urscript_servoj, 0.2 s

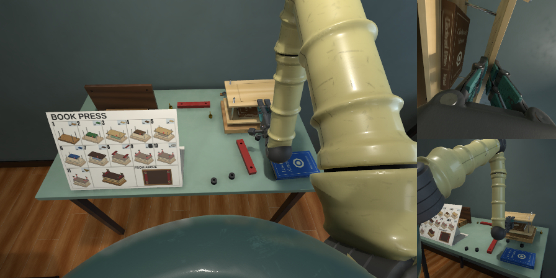R joints 117 11 -12 131 -4 106 -85, 674 -395 156, 98 -19 2, -2 0 100, 9. Torso joints 678. Head -14 52. Camera 123 -19 720, 60 -15 -78, -25 -97 0
servoj([2.0403, 0.1910, -0.2051, 2.2845, -0.0719, 1.8469, -1.4913])
rq_move(235)
set_torso([0.678])
set_head([-0.2513, 0.9020])

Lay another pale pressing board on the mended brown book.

servoj([2.0340, 0.1924, -0.2046, 2.2767, -0.0731, 1.8357, -1.4896])
rq_move(255)
